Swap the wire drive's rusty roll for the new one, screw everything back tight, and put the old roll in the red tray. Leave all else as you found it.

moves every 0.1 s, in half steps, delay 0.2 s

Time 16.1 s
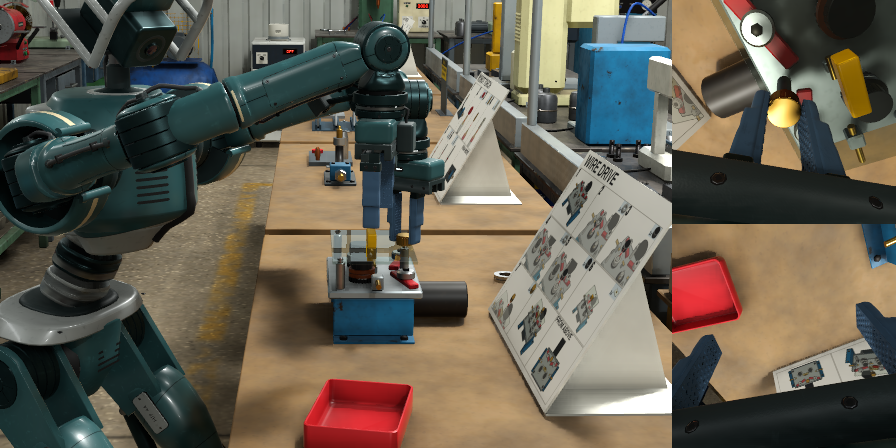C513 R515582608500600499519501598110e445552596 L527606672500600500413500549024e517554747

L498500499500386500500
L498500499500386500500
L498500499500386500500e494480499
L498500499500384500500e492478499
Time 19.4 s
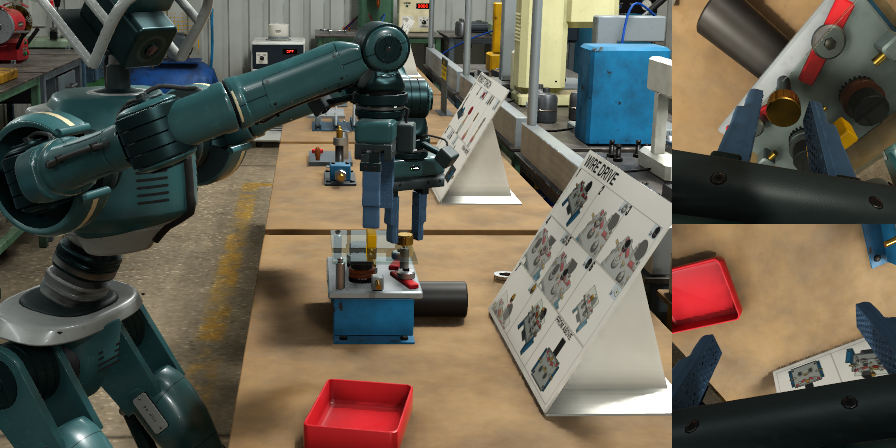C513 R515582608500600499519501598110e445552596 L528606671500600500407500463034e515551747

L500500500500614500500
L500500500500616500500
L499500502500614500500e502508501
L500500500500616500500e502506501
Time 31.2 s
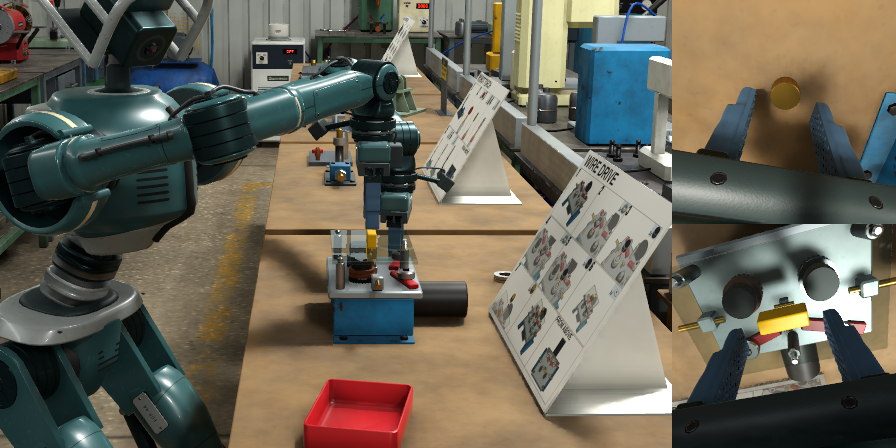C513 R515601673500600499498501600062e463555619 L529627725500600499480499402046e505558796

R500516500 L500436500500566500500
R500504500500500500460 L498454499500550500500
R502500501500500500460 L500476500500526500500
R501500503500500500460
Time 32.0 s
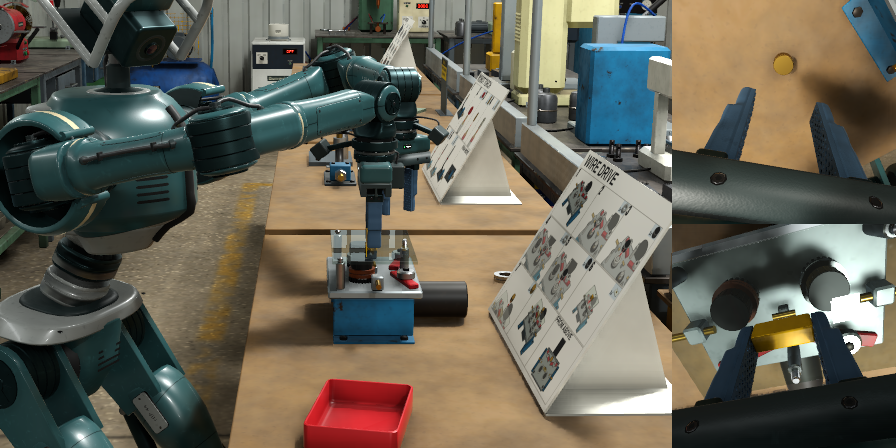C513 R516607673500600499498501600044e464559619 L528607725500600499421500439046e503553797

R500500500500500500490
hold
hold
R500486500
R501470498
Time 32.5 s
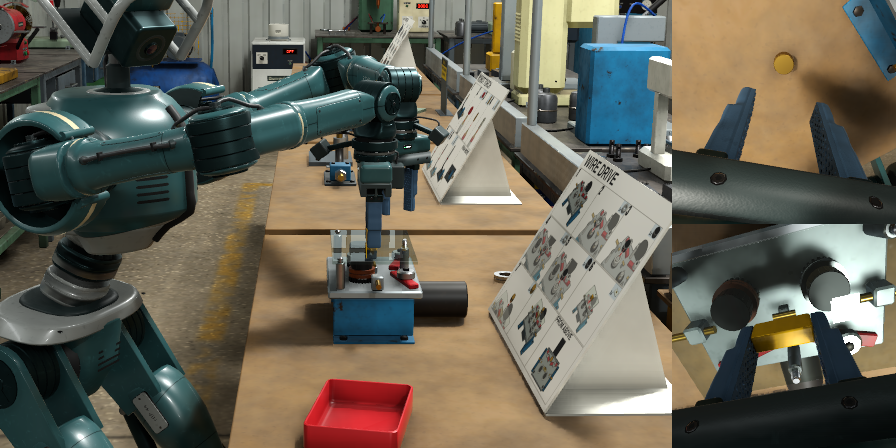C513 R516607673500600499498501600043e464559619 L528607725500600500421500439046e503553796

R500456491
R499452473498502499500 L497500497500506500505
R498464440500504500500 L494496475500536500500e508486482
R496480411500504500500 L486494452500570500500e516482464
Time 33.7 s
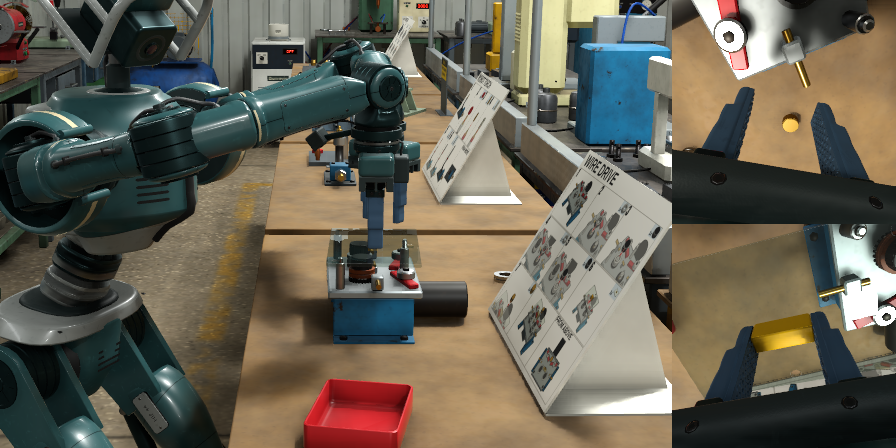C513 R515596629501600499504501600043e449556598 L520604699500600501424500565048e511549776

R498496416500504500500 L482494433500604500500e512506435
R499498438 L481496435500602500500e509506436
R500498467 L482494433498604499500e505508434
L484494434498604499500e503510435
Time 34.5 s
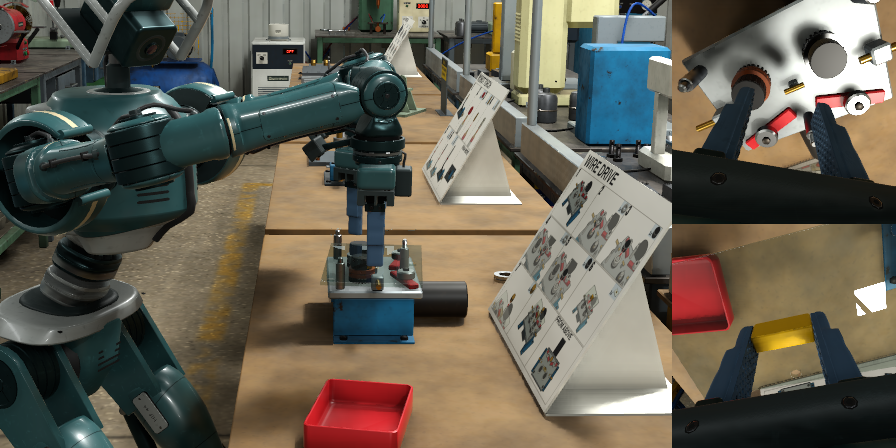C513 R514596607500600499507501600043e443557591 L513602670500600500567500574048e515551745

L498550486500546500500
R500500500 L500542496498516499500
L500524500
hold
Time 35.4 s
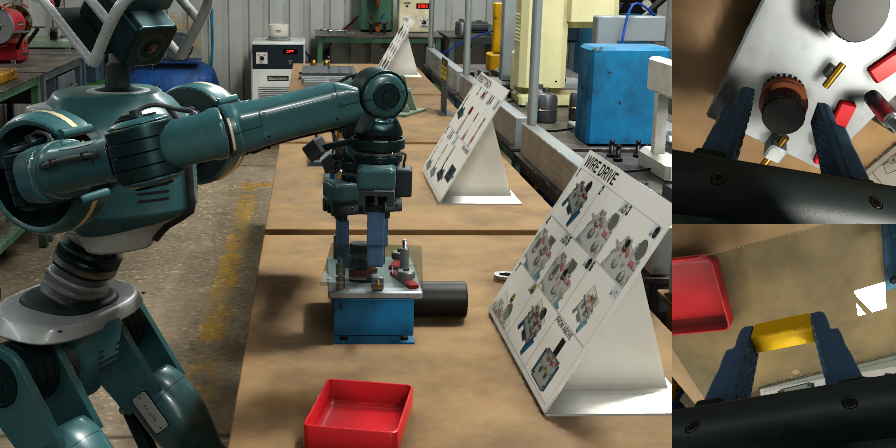C513 R514596607500600499507501600043e443557591 L512613664500600500594500534048e516559738

L500500500500486500463
L500500500500448500500
L500500500500408500500
L500500500500392500500e496482500
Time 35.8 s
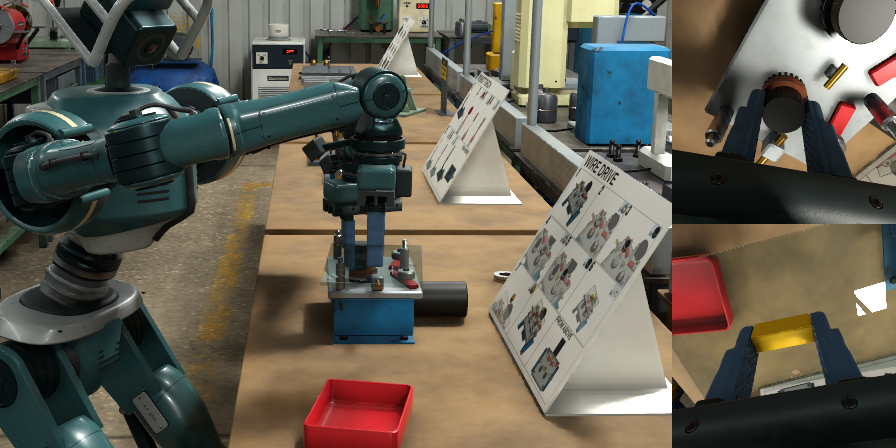C513 R514596607500600499507501600043e443557591 L512613663500600500590500544031e516559737

L500500500500390500500e496480500
L500500500500390500500e496484500
L500500500500390500500e495486502
L500500500500390500500e495484502
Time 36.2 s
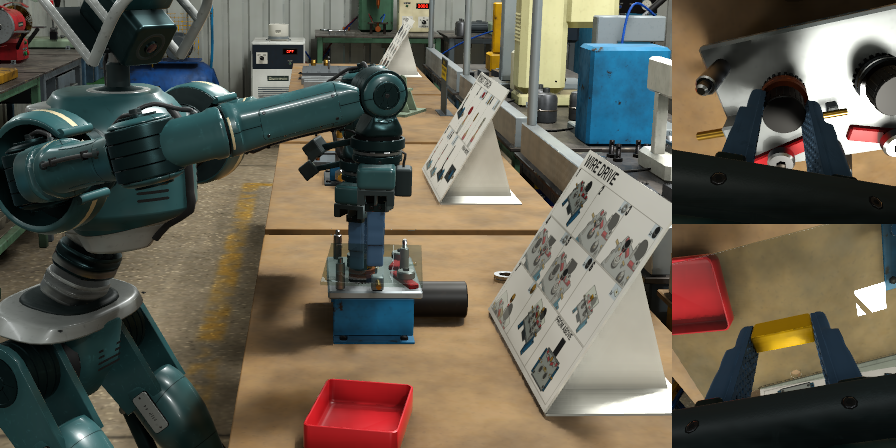C513 R514596607500600499507501600043e443557591 L511613663500600500530500595031e516556737

L499500502500388500500e495482502
L499500502500388500500e495482502
L499500502500390500500e493482501
L499500502500390500500
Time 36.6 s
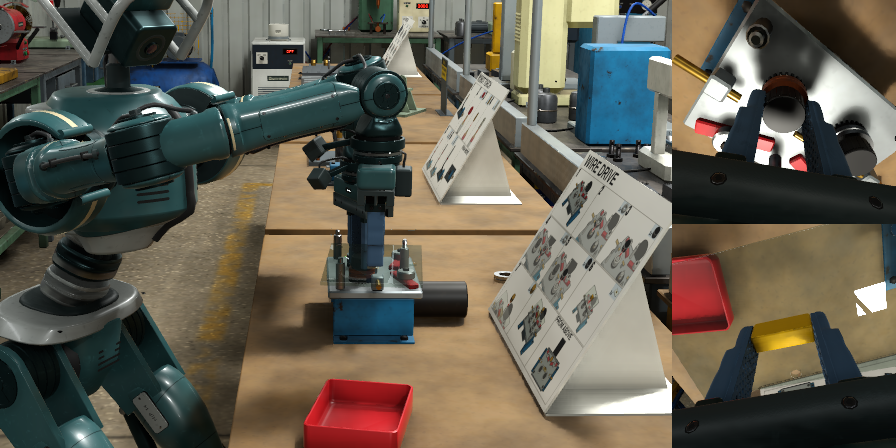C513 R514596607500600499507501600043e443557591 L510613663500600500447500585031e514552737

L500500500498390499500
L500500500498390499500
L499500502500390500500
L500500500500390500500e488474497
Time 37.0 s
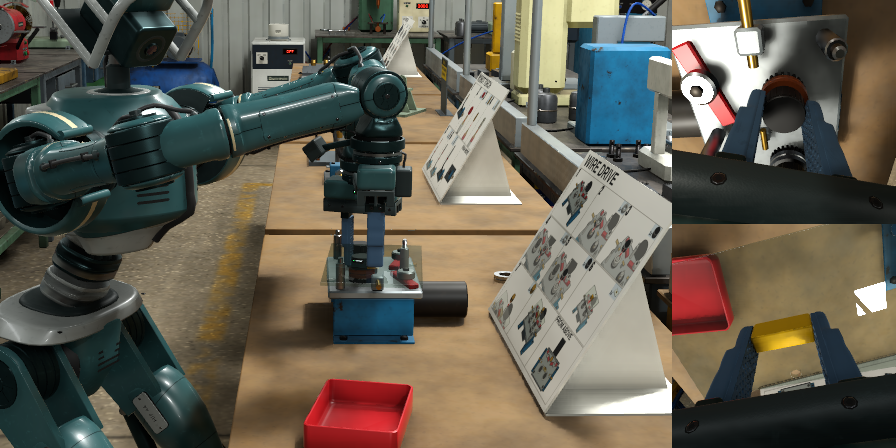C513 R514596607500600499507501600043e443558591 L510613662500600500401500517031e513549737

L500500500500390500500e485470493
L500500500500390500500
L500500500500388500500
L500500500500390500500
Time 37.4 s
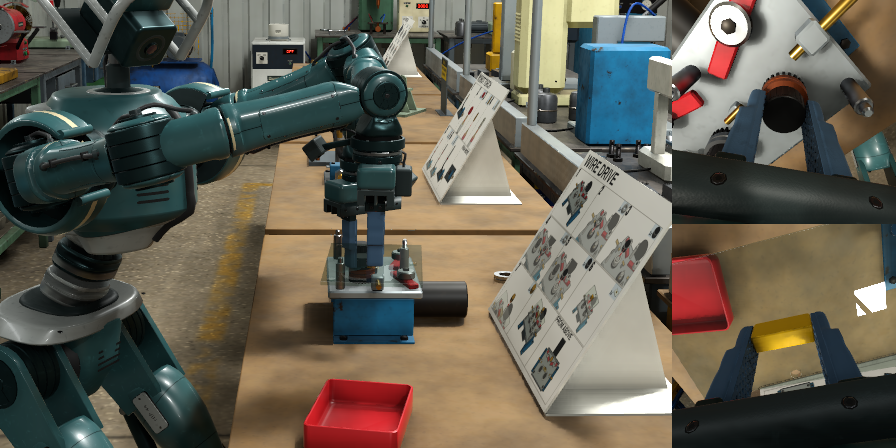C513 R514596607500600499507501600043e443557591 L511613661500600500422500437031e511543736

L500500500500390500500
L500500500500390500500
L500500500500390500500e477470488
L499500502500390500500
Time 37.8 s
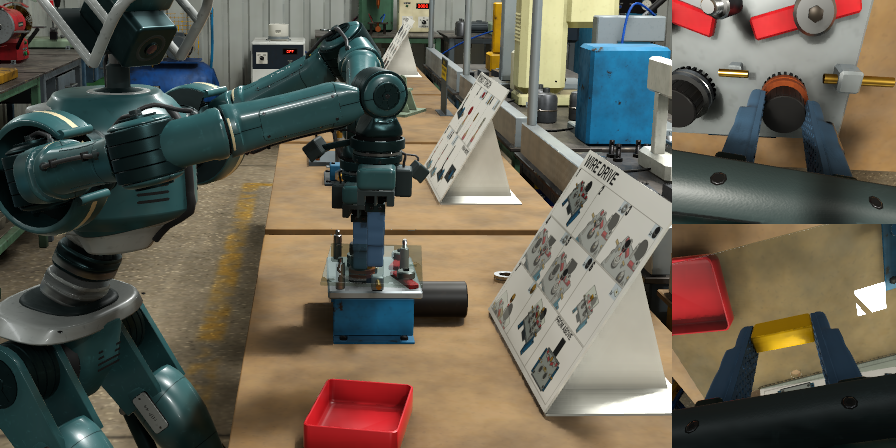C513 R514596607500600499507501600043e443557591 L512613661500600500496500400031e508538735

L499500502500390500500
L499500502500390500500
L500500500500396500514
L500500500500436500509
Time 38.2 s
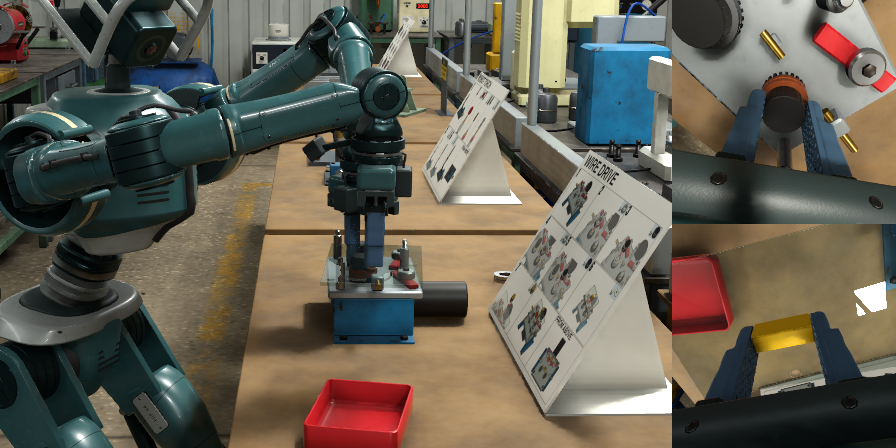C513 R514596607500600499507501600043e443558591 L513613662500600500572500431031e503532733

hold
L500500500500498500500
hold
hold
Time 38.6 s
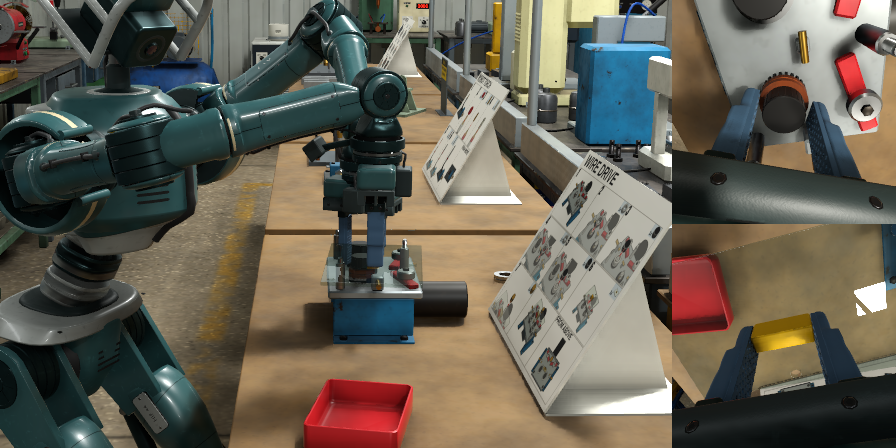C513 R514596607500600499507501600043e443558591 L513613663500600500593500464040e499529731

L500500500502550501500
L500500500502600501500
L500500500500616500500
L500500500498616499500
L500500500500614500500
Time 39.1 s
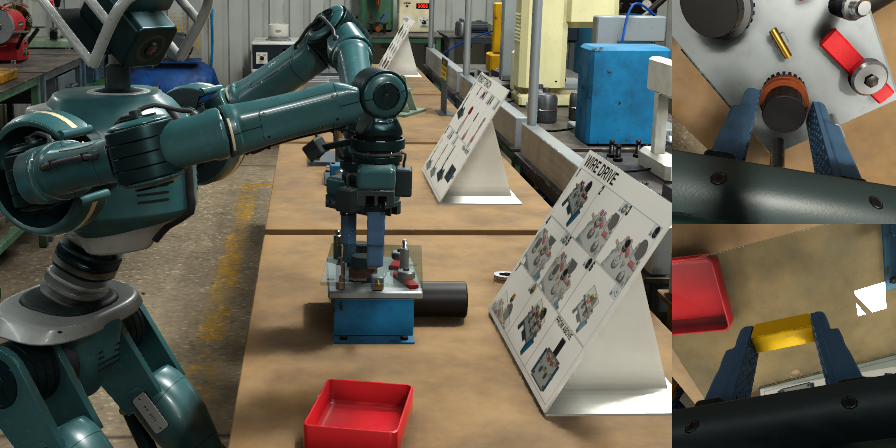C513 R514596607500600499507501600043e443558591 L513613662500600500565500424040e502532732

L500500500500614500500e518522508
L500500500500616500500e516522507
L500500500500616500500e516524507
L500502500500616500500e515526507
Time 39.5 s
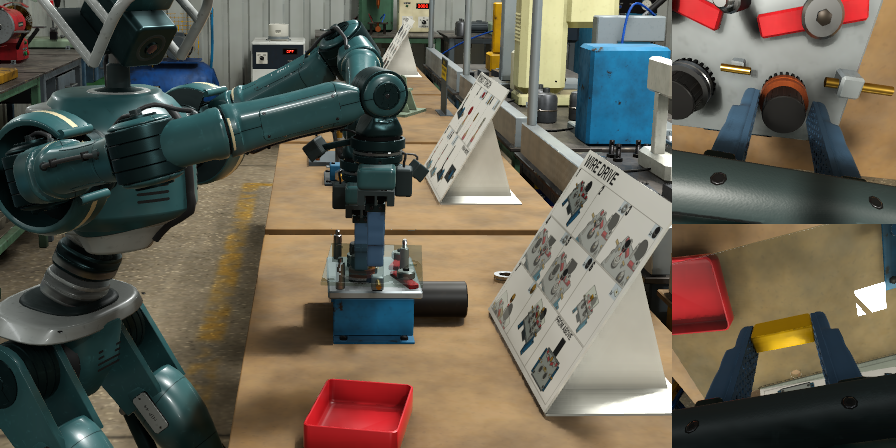C513 R514596607500600499507501600043e443557591 L512612661500600500483500402040e507538735

L500500500500616500500e514524508
L500500500500616500500e513524506
L498500499500616500500e511524505
L500500500500616500500e511524505
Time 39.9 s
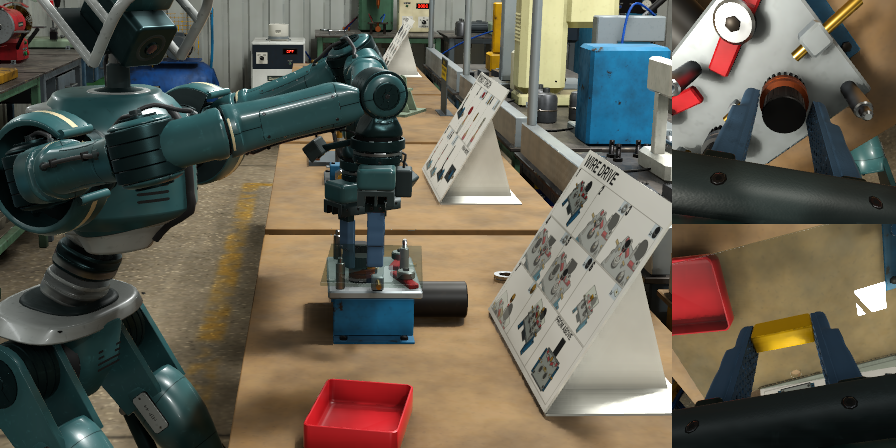C513 R514596607500600499507501600043e443557591 L511613661500600500412500452040e511543736

L500500500500616500500e509522504
L500500500500616500500e510520502
L500498500500616500500e508520501
L500500500500614500500e506518501
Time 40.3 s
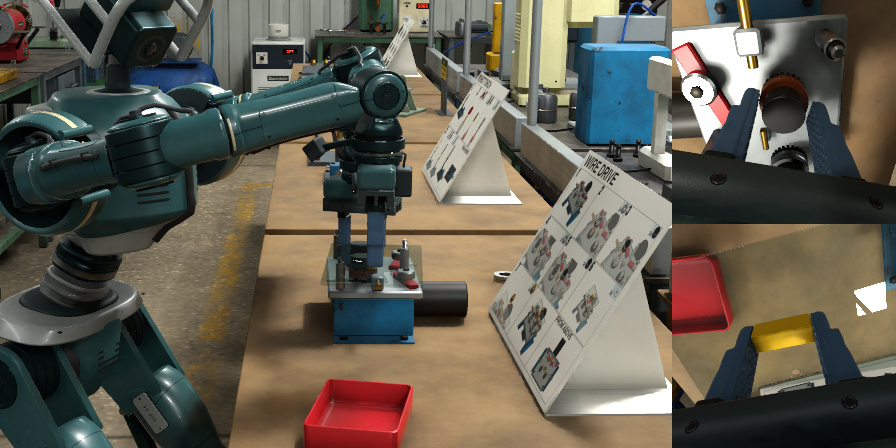C513 R514596607500600499507501600043e443558591 L510613662500600500408500538040e513549737

L499502502500616500500e506520501
L499500502500616500500e506518501
L500500500502616501500e505516498
L501500498500616500500
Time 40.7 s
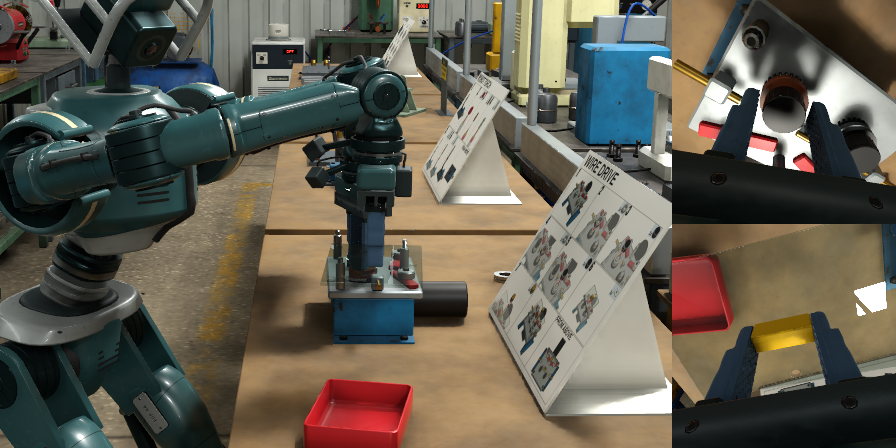C513 R514596607500600499507501600043e443558591 L511613663500600500472500596040e515553737

L500500500500606500460
L499500502500562500500
L500500500500508500500
L500500500500450500500
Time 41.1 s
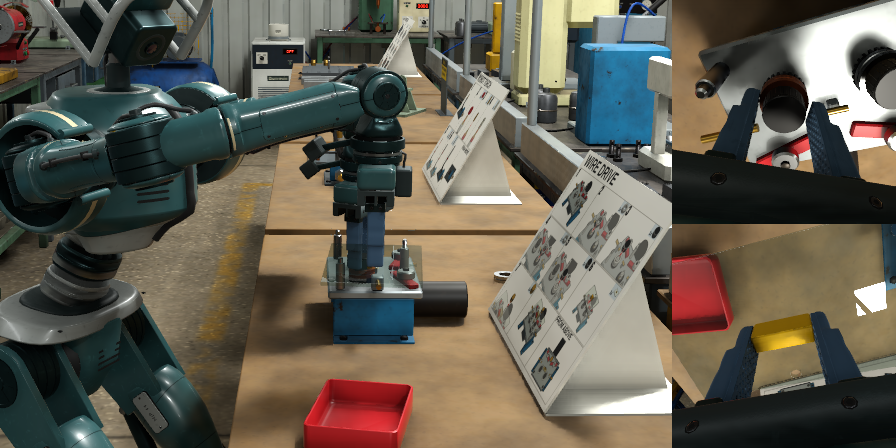C513 R514596607500600499507501600043e443557591 L511613663500600500550500587034e516557737

L500500500500406500500
L500500500500388500500e494480499
L500500500500384500500e492476499
L500500500500384500500
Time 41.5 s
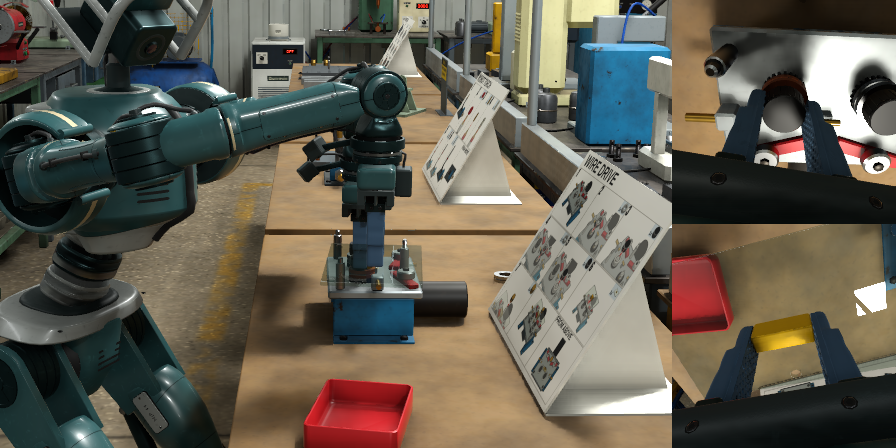C513 R514596607500600499507501600043e443557591 L511612663500600500506500600031e516556737

L500500500500384500500
L500500500500384500500
L500500500500386500500e492478499
L500500500500386500500e490476498
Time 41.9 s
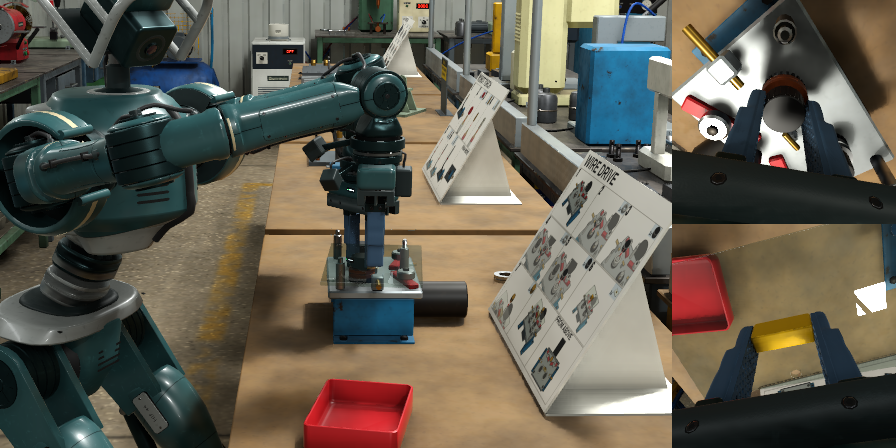C513 R514596607500600499507501600043e443558591 L510612662500600500426500567031e514552737

L500500500500384500500e490478498
L500500500500384500500e490478498
L500500500500384500500e489476495
L500500500500386500500e488476497
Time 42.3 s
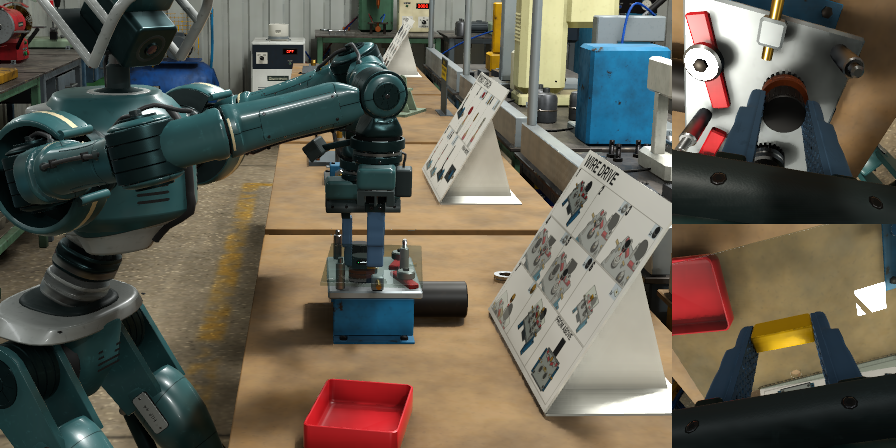C513 R514596607500600499507501600043e443558591 L511612661500600500401500485031e512547737

L500500500500386500500e486476496
L500500500500384500500e485474495
L500500500500384500500
L500500500500384500500
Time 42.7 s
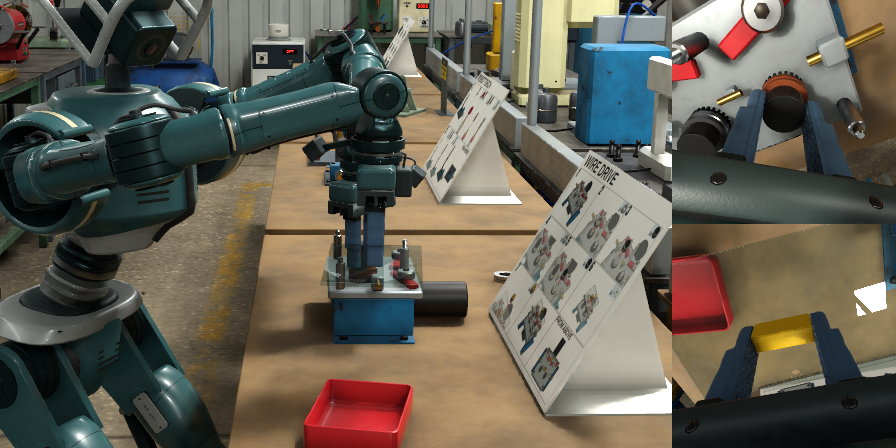C513 R514596607500600499507501600043e443557591 L512612661500600500449500414031e510541736

L499500502500386500500
L499500502500386500500
L499502502500384500500
L499502502500384500500e472468485
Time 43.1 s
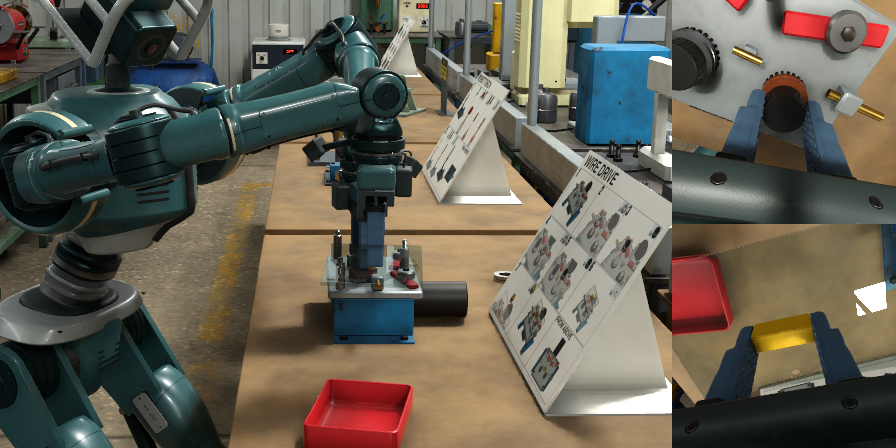C513 R514596607500600499507501600043e443557591 L512612661500600500534500406031e506536734

L499502502500392500514
L499502502501436498509
L500500500501478498500
hold
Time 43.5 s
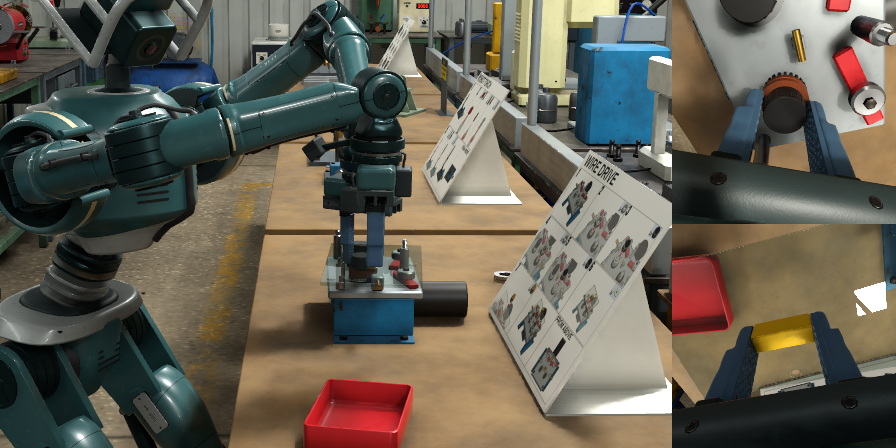C513 R514596607500600499507501600043e443558591 L513613663500600500592500460038e500530731

hold
hold
L500500500500550500500
L500500500500600500500
L502500501500614500500
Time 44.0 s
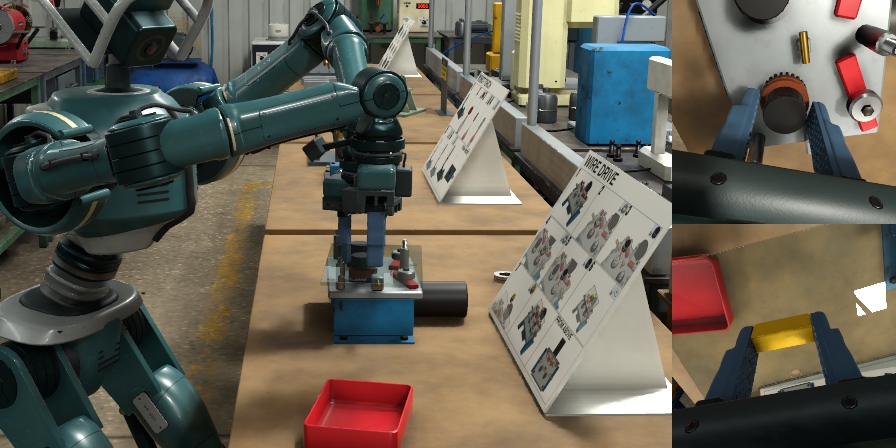C513 R514596607500600499507501600043e443557591 L513612663500600500593500464040e499529730

L500500500500614500500
L500500500500616500500
L500500500500616500500
L500500500500616500500
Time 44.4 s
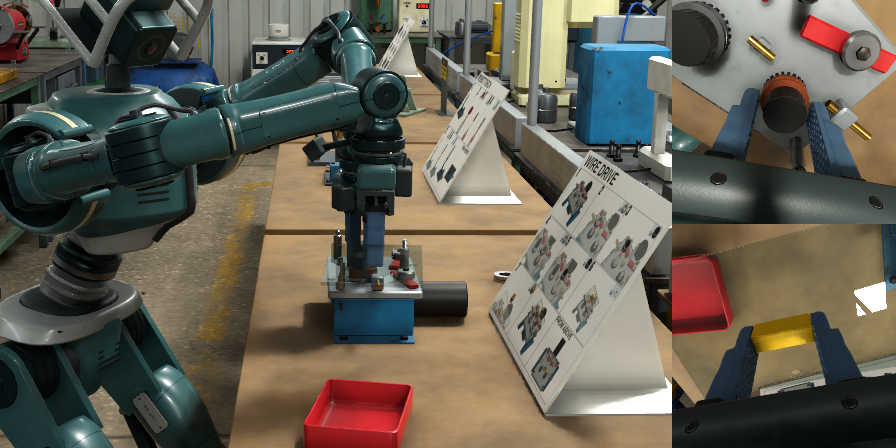C513 R514596607500600499507501600043e443557591 L512612662500600500537500407040e505535734

L500500500500616500500e515522507
L500500500500616500500e513522506
L500500500500616500500e513524506
L500500500500616500500e514524504
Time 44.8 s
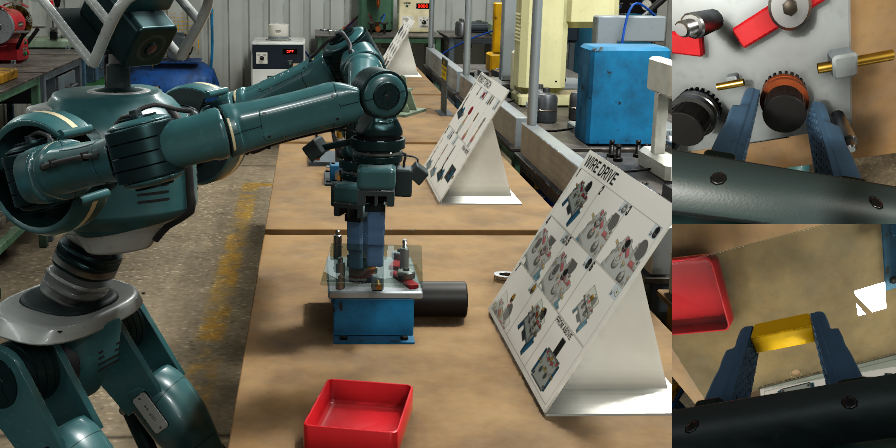C513 R514596607500600499507501600043e443557591 L512612661500600500451500413040e509541736

L500500500500616500500e512524503
L500502500500614500500e510522502
L500500500500614500500e510522502
L500500500500616500500e508520501
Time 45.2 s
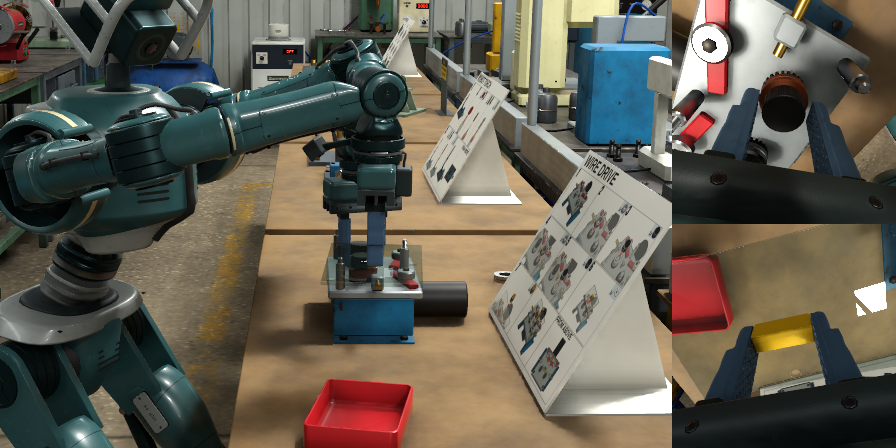C513 R514596607500600499507501600043e443557591 L511612661500600500401500484040e512546737

L500500500500616500500
L500500500500616500500
L500500500500616500500
L500500500500616500500
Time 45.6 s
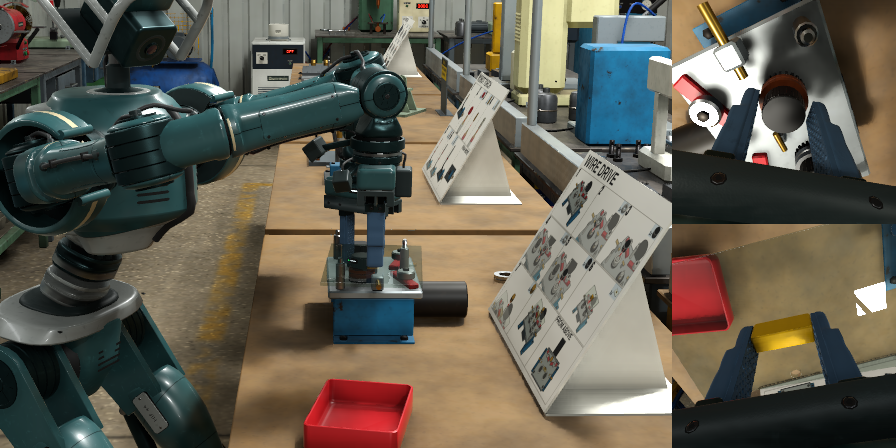C513 R514596607500600499507501600043e443558591 L510612662500600500425500567040e514551737

L500500500500614500500e503512497
L500500500500616500500
L500500500500608500460
L499500502501562498500
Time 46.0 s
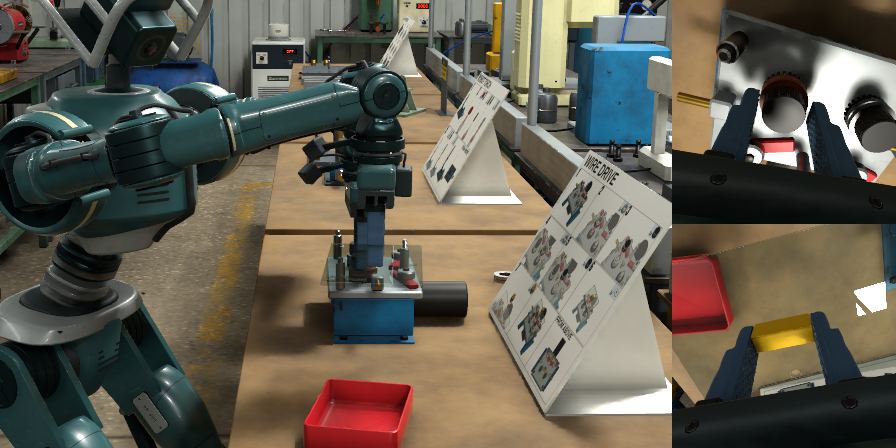C513 R514596607500600499507501600043e443557591 L511612663500600500505500600040e515555738

L499500502501508498500
L497500501502450501500
L497500501502404501500
L497500501500386500500e494478499
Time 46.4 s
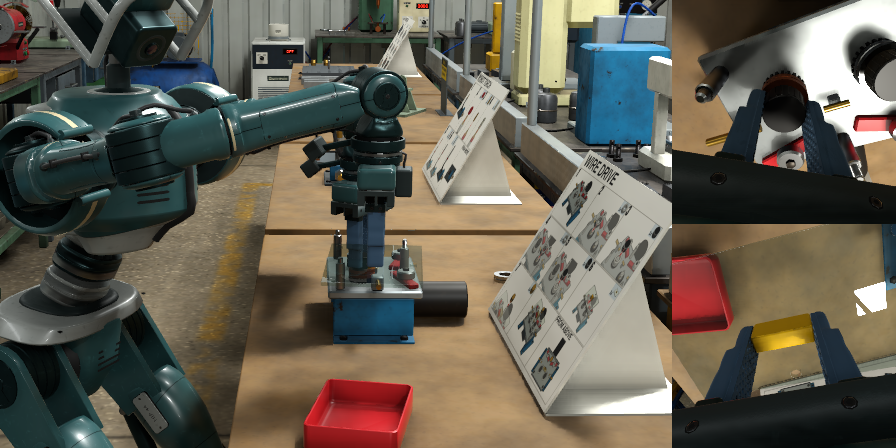C513 R514596607500600499507501600043e443557591 L512612663500600499550500587031e516557738

L497500501500384500500e494476499
L497500501500384500500e494480499
L497500501500386500500e494482499
L497500501500384500500e492482499
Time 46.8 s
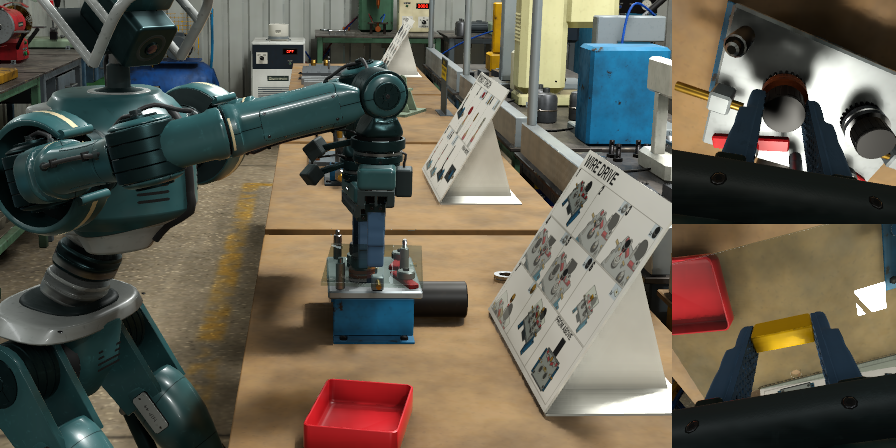C513 R514596607500600499507501600043e443557591 L511612663500600500472500596031e515554737

L497500501500386500500e492480499
L497500501500384500500e492478499
L497500501500386500500e490476498
L497500501500384500500
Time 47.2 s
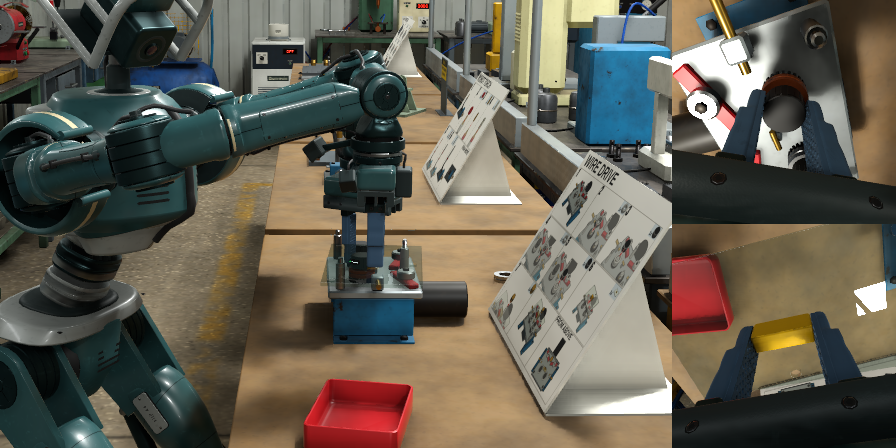C513 R514596607500600499507501600043e443558591 L510612662500600500408500539031e513550737

L498500499500384500500
L500500500500384500500
L500500500500384500500
L500500500500386500500e485470495
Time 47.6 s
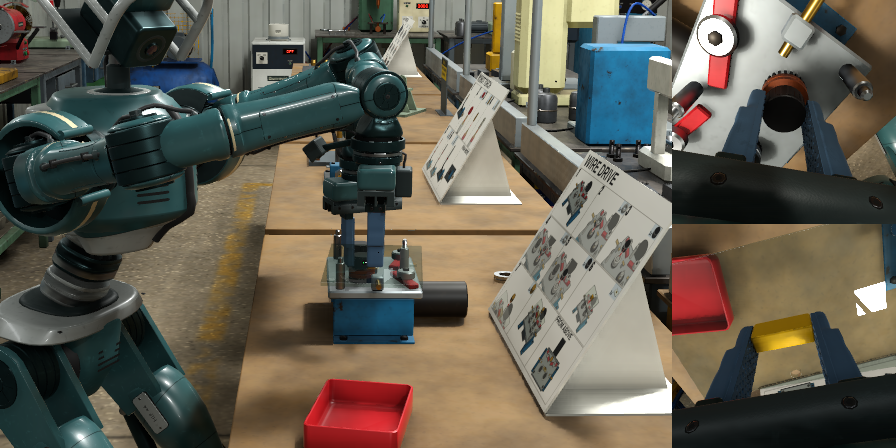C513 R514596607500600499507501600043e443558591 L511612661500600500411500454031e511545736

L500500500500384500500
L500500500500384500500
L500500500500386500500
L500500500500386500500
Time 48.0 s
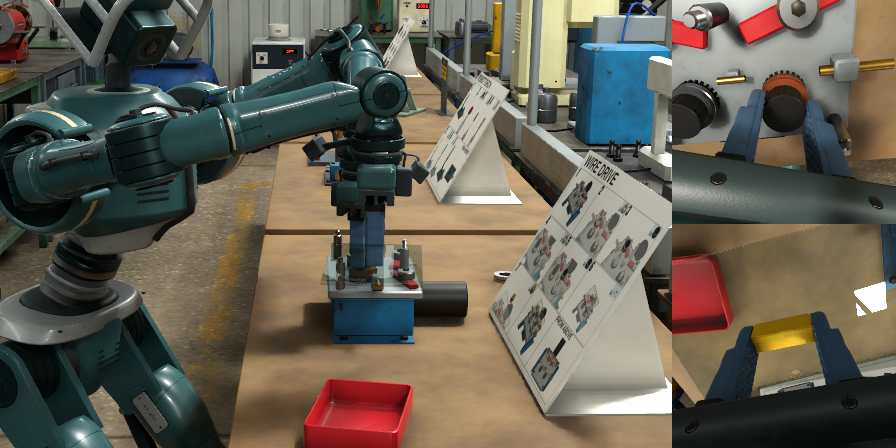C513 R514596607500600499507501600043e443557591 L512612661500600500480500402031e508539735

L500500500500384500500
L500500500500384500500e471468487
L500500500500392500514
L499500502501436498509
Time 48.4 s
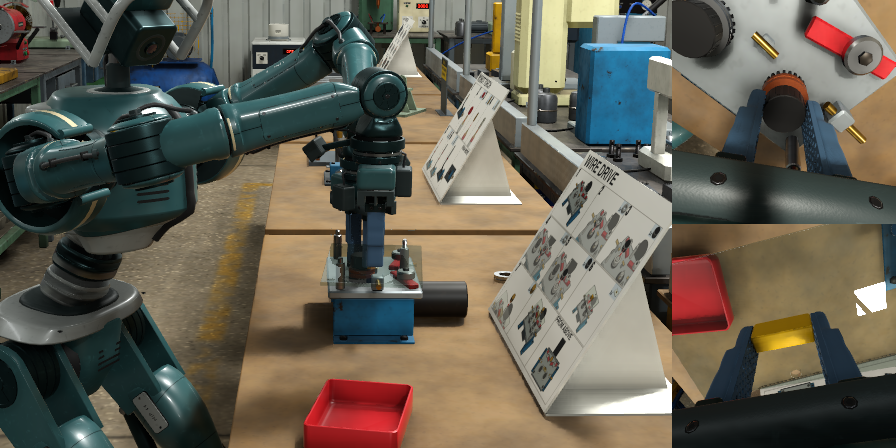C513 R514596607500600499507501600043e443557591 L513612662500600500563500422031e504534733

L499498502500478500500
hold
hold
hold
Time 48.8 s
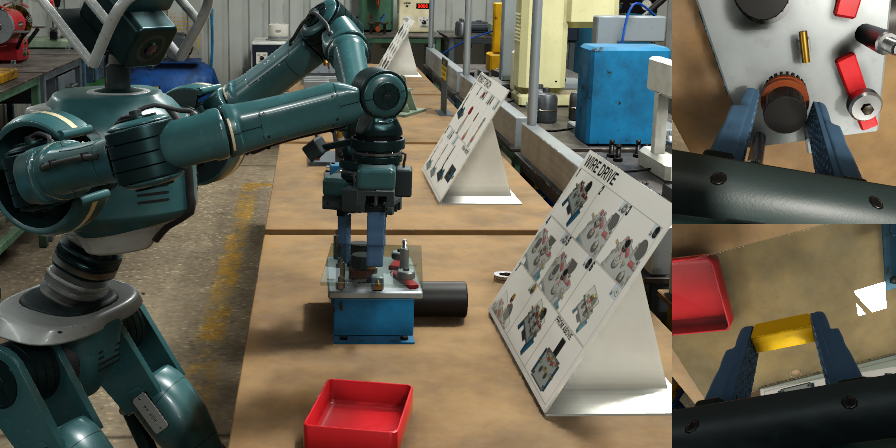C513 R514596607500600499507501600043e443558591 L512612663500600500593500464040e500529731

L500500500500548500500
L500500500500596500500
L502500501500610500500
L500500500500610500500
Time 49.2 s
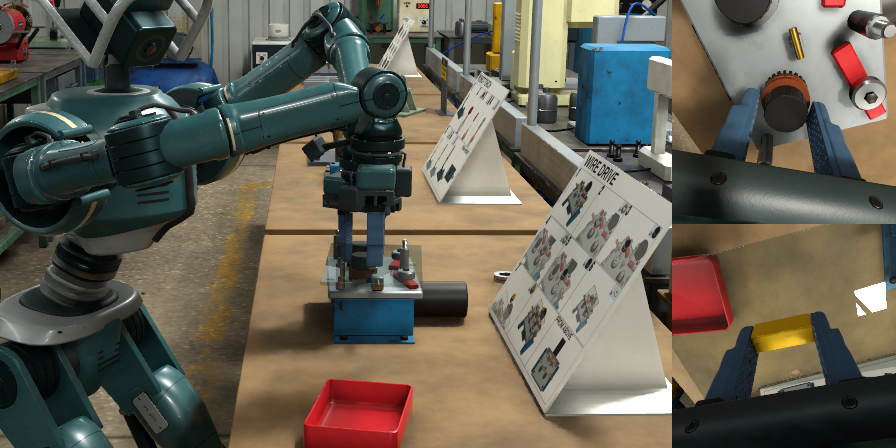C513 R514596607500600499507501600043e443558591 L512612662500600500581500442040e501530732

L500500500498610499500
L501500498498610499500
L502500501500610500500
L500500500500610500500e514520504
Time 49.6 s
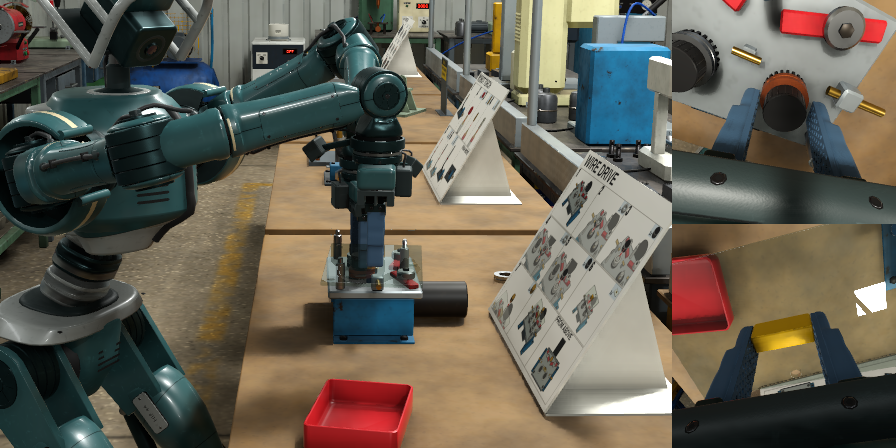C513 R514596607500600499507501600043e443558591 L512612661500600500510500400040e507537735

L500500500500610500500e511518505
L500500500501610498500e511522505
L500500500500610500500e511522505
L497502501500610500500
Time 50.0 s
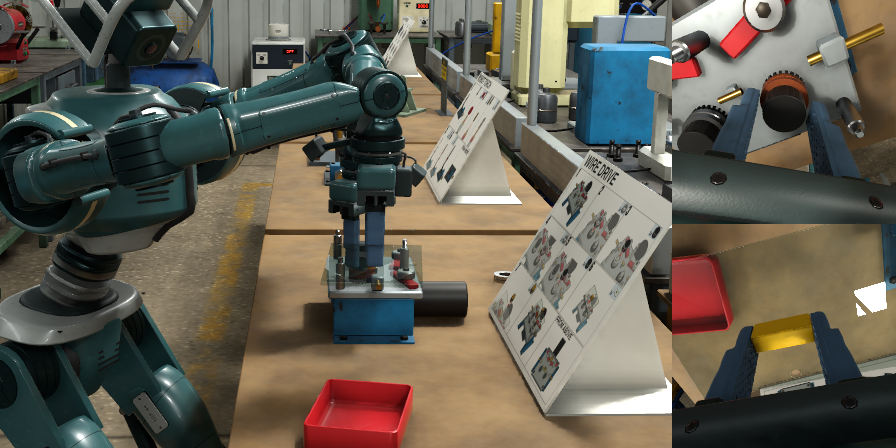C513 R514596607500600499507501600043e443557591 L511612661500600500432500427040e510542736

L500500500500610500500
L500500500500610500500
L500500500500610500500
L500500500500610500500e506516501
